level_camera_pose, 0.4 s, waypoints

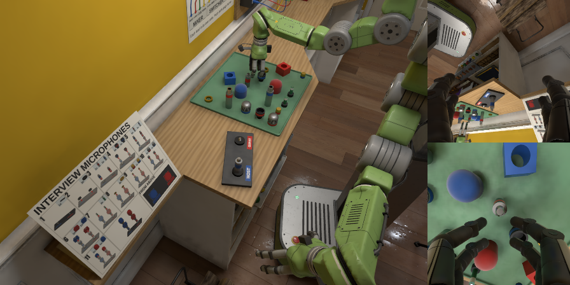R 198 854 1166, -1 100 0, -3 0 100, 34, tips 18 -25 146, 18 25 146, -18 25 146, -18 -24 146. L 193 765 295, -18 87 47, -94 0 -35, 126, tips 18 74 147, 18 -74 147, -18 -74 147, -18 74 147. Base. Camera 946, 0 76 65, 100 0 0
R549714542499600500497500600034t500500500i500500500m500500500r500500500 L548691324482587547406500465126t500500500i500500500m500500500r500500500 B500500500

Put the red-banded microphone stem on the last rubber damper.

R548714542499600500497499600032t500502499i500497500m500498499r500502499
